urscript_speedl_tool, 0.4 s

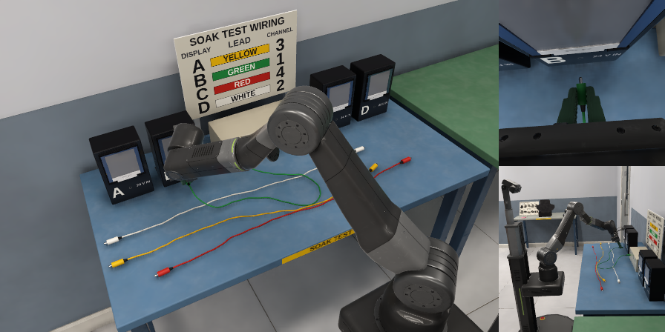R -229 826 922, -18 91 38, 91 0 42, 12. Base. Camera 881, -3 65 76, 100 5 0

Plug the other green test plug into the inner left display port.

speedl(in_tool([0.011, 0.000, 0.009, 0.00, 0.00, 0.00]), a=5)
rq_move(255)
set_base([0.000, 0.000, 0.000])
